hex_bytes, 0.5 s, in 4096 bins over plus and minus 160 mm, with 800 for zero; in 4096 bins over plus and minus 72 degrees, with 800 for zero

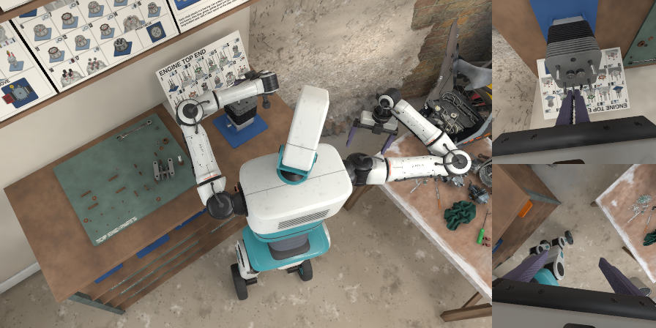R 505 1286 726, -5 98 -20, 97 0 -24, 128. L -9 1201 973, -42 71 57, -81 -1 -59, 5. Base. Camera 1465, 2 89 45, 100 -2 0

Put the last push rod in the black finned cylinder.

8008008008008008000008177FA810800800800FFF800800800
